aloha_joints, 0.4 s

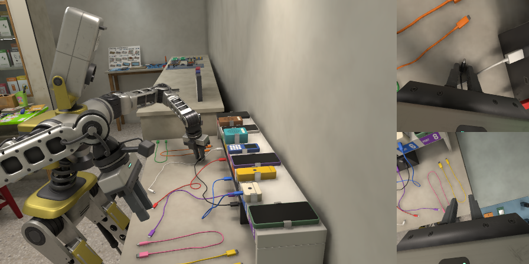R joints 132 75 -110 110 98 -86 23, 437 -343 235, 36 7 -93, 20 -98 0, 27. L joints 86 68 -99 117 70 -87 122, 394 335 18, 8 24 -97, 94 -34 0, 19. Torso joints 334. Base. Camera 687 -812 610, -23 90 -37, 97 23 -6
[1.498, 1.179, -1.728, 2.045, 1.220, -1.524, 2.134, 0.17, 2.295, 1.302, -1.920, 1.920, 1.718, -1.494, 0.409, 0.24, 0.334, 0.000, 0.000, 0.000]

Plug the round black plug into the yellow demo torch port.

[1.494, 1.181, -1.729, 2.045, 1.215, -1.520, 2.135, 0.17, 2.296, 1.302, -1.920, 1.920, 1.718, -1.494, 0.409, 0.24, 0.334, 0.000, 0.000, 0.000]
